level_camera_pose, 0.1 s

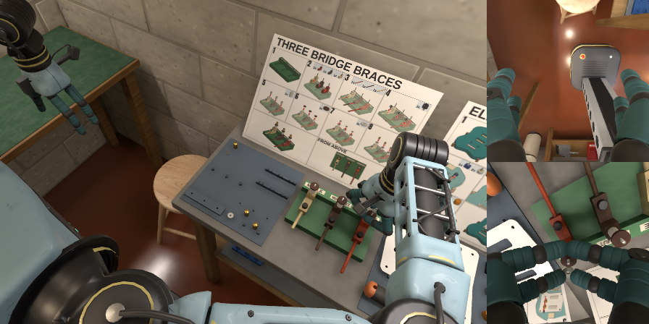R 290 605 297, 0 100 0, -54 0 84, 0, tips 19 -6 108, 19 6 107, -19 10 109, -19 -10 109. L -392 506 500, 0 100 0, 86 0 -52, 112, tips 19 66 131, 19 -66 131, -19 -66 131, -19 66 131. Base. Camera 1553, 2 81 59, 100 -2 0
R573651324500600500446500584000t500500500i500500500m500500500r500500500 L402626375500600500586500448112t500500500i500500500m500500500r500500500 B500500500

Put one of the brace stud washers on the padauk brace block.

R573652324500600500447500585000t500502499i500497498m500493495r500507495
